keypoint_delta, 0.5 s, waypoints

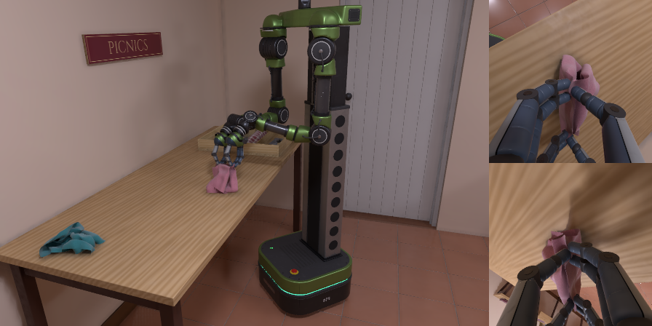R -146 629 1747, -15 92 -35, 78 33 53, 0, tips 0 -8 145, 12 5 146, -12 4 147. L -76 603 1655, -15 92 -35, -81 -32 -50, 0, tips 0 9 144, 12 -8 145, -12 -5 146. Base. Camera 726, -1 34 94, 100 3 0

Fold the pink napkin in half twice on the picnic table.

R536522513482496504480498505t500515493i500489495m500487494 L536529513483496503481498503t500488495i500508497m500511495 B500500500
